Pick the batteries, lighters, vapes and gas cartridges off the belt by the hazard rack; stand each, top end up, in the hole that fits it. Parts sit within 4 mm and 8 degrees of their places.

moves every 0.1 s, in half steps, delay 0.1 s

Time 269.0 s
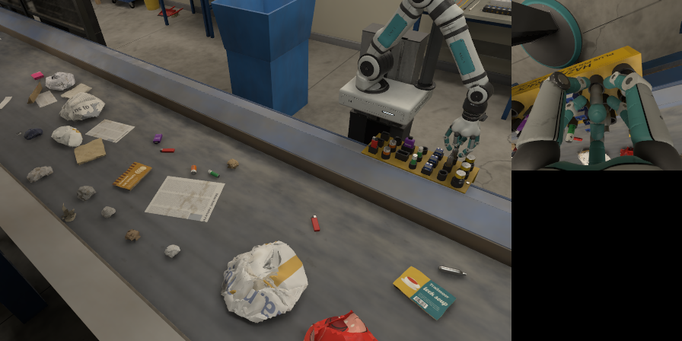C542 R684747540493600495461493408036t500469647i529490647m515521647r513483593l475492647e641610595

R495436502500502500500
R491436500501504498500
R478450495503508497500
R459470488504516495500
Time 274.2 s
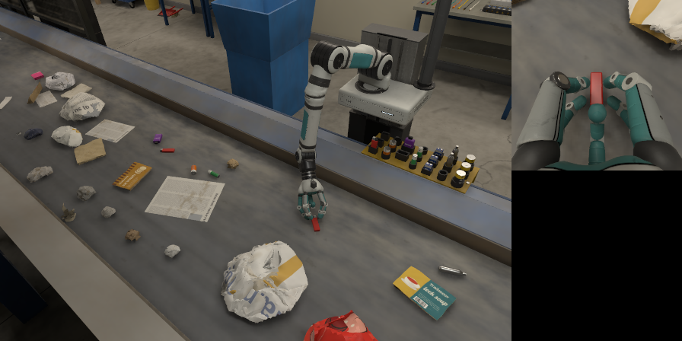C542 R540790501507564424437562546036t500469647i529490647m515521647r513483593l475492647e556653568

hold
hold
hold
Rm496494501l506502501
hold
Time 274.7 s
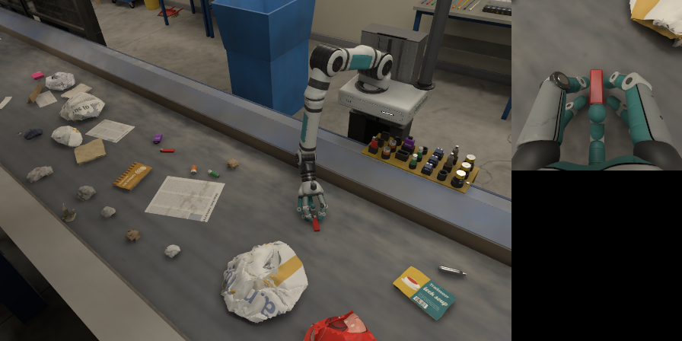C542 R540793501507564424437562546036t500469647i529490647m515521647r513483593l475492647e555654568

Rl506502500
Rm495493498l509503498
Rm494492497l509503497
Rm494492497l509503497
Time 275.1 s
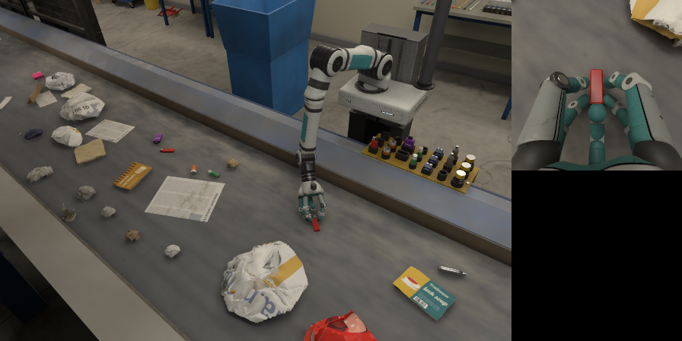C542 R540793501507564424437562546031t500469647i529490647m512515648r513483593l482494648e555654568

Rm493492496l510505496
hold
Rm492493496
hold
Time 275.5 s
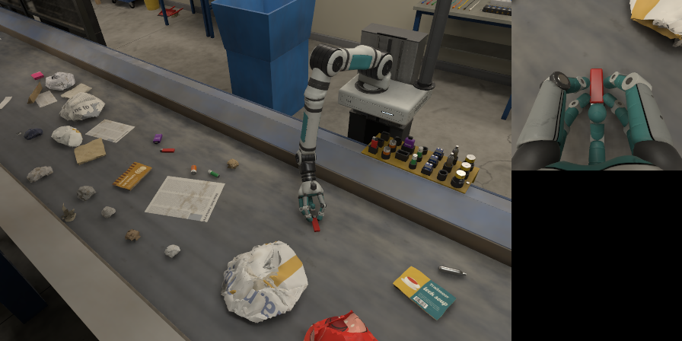C542 R540793501507564424437562546031t500469647i529490647m512514649r513483593l483493649e555654568

hold
R501480503
R501460503
R501434503
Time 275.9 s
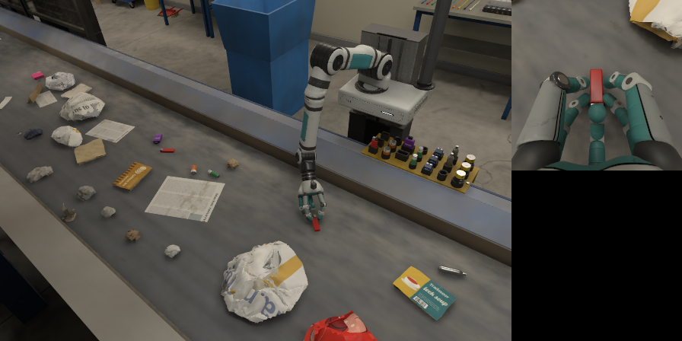C542 R540790501507564424437562546031t500470647i529490647m512514649r513483593l483493649e556653568

R499420502
R499424502
R502444501
R502470501
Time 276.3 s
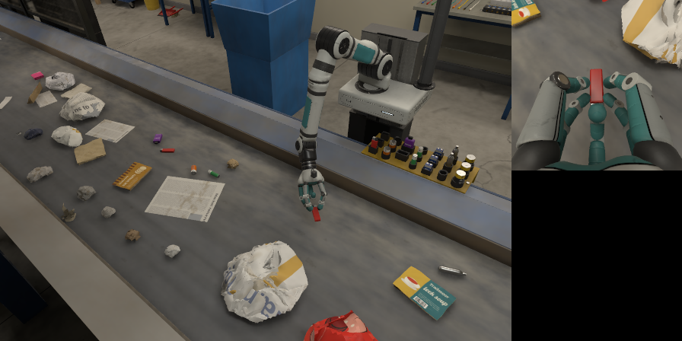C542 R540775501507564424437562547031t500469647i529490647m512514649r513483593l483493649e561640573

hold
R499496502
hold
R504496502
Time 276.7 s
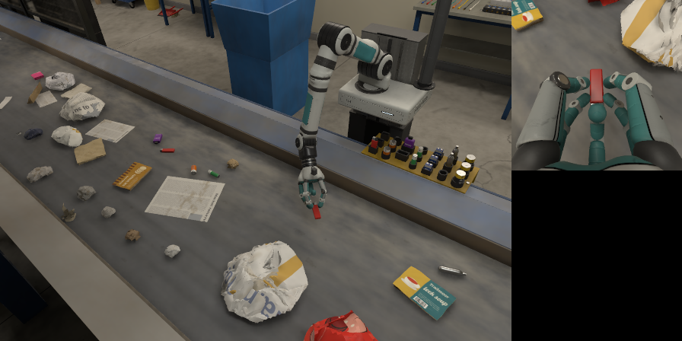C542 R540773501507564424437562547031t500469647i529490647m512514649r513483593l483493649e562637574

R522490501502492501500
R547478499506480501500
R574466496512470503500
R596458493517462506500
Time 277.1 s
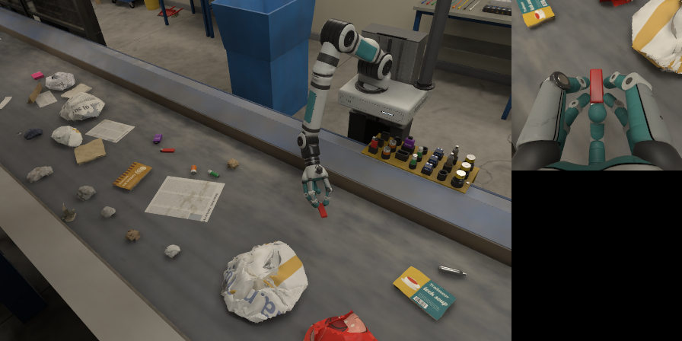C542 R547770501514567427432560542031t500470647i529490647m512514649r513483593l483493649e565635574

R611454493521456507500
R619452495523452508500
R622450496521450512500
R624450497520450514500
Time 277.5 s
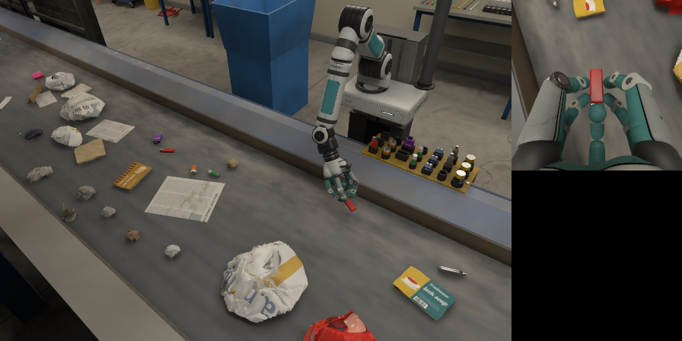C542 R572761499530578446417550525031t500469647i529490647m512514649r513483593l483493649e579624575

R625450500519450515500
R624450502519450517500
R624452502516450518500
R624452502514450517500
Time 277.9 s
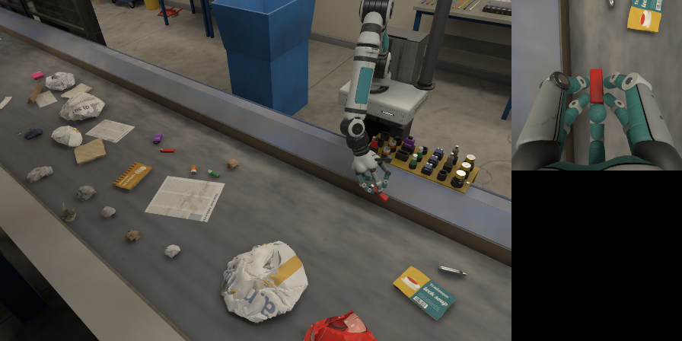C542 R595752499535587467408538502030t500469647i529490647m512514649r513483593l483493649e596616578

R625450504513450519500
R626450509510450522500
R627452511507450523500
R627452511505450522500
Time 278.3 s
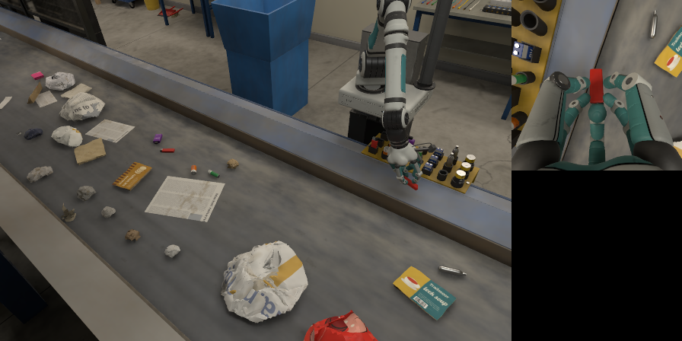C542 R626741501527596490409522466030t500469647i529490647m512514649r513483593l483493649e611611581

R626454513503450523500
R625456515503450523500
R626456518498450523500
R628460518496450523500
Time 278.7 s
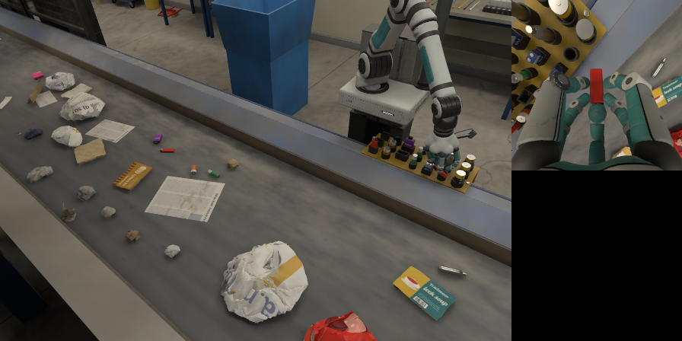C542 R650732503513599499422510438030t500469647i529490647m512514649r513483593l483493649e623610585

R629464521494450524500
R628468523492450523500
R629472526488448521500
R626474527486448520500
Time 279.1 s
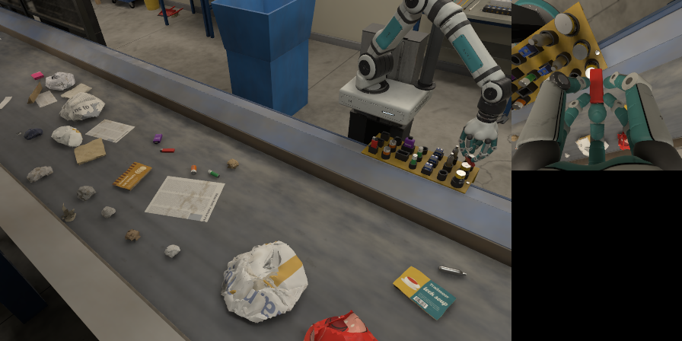C542 R677725507496600496451494413030t500469647i529490647m512514649r513483593l483493649e636611587

R611478526488454517500
R593480522488462512500
R565486516492472507500
R543492513494480504500
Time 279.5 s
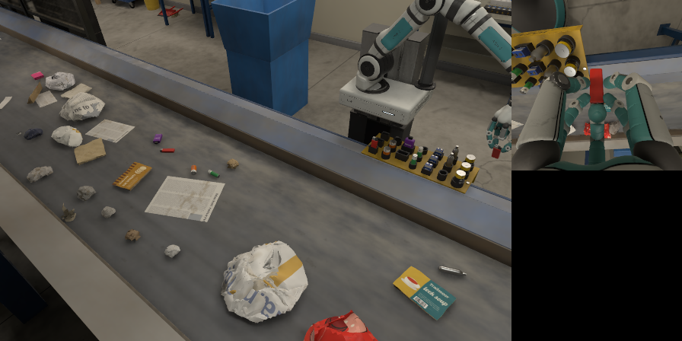C542 R702720511486597483485481403031t500469647i529490647m512514649r513483593l483493649e647614589

R519496506497490501500
hold
R498498499
hold
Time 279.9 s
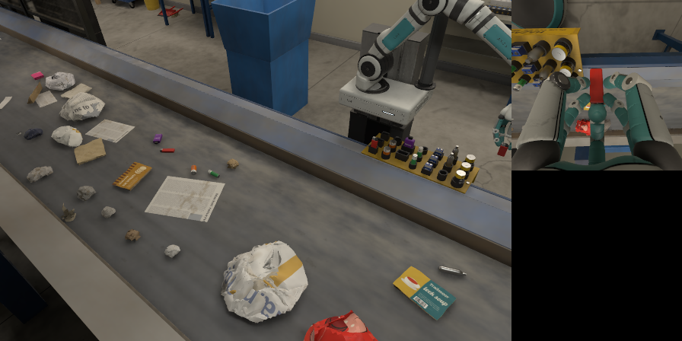C542 R708719513485597479494478403031t500469647i529490647m512514649r513483593l483493649e650615590

hold
B500495500
B500487500
B500477500
